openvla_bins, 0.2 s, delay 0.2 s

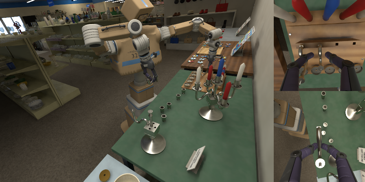R 92 -69 799, 31 71 64, 66 32 -68, 6, tips 0 -11 145, 0 11 146. L 650 -187 1185, 12 84 53, -56 50 -66, 31, tips 0 24 146, 0 -23 147. Base. Camera 637, -12 -84 -53

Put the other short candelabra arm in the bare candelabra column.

128 128 128 128 128 128 0 128 128 128 128 128 128 128 129 129 128 128 128 63 128 128 128 128 128 128 128 128 128
